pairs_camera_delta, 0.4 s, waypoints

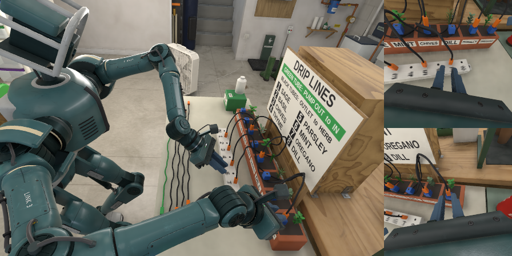R 216 218 534, 72 32 62, 36 58 -73, 17. L 106 134 718, 72 64 27, -30 64 -71, 17. Base. Camera 1435, 6 -77 -64

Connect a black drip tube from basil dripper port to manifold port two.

R: position x=-60 y=-21 z=-31 rotation rx=-16.6 ry=-17.8 rz=+0.9 | L: position x=-40 y=-82 z=+59 rotation rx=+15.7 ry=+1.9 rz=+19.0
